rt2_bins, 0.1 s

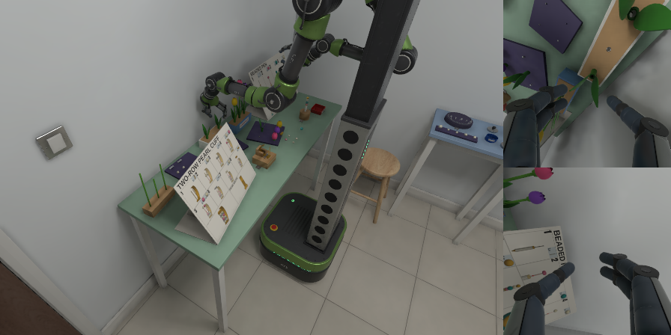R 381 -213 384, 98 2 -18, 18 0 98, 36, tips 0 -27 145, 12 26 147, -12 26 147. L 563 132 141, -6 -36 -93, 89 40 -21, 57, tips 0 38 146, 12 -36 147, -12 -36 147. Base. Camera -267 1138 983, 38 -62 -68, -84 -54 3

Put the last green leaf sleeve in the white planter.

0 128 128 128 128 128 128 183 128 128 128 128 128 128 128 128 128 119 122 135 128 127 132 140 128 128 128 128 128 128 128 128 128 128 128 128
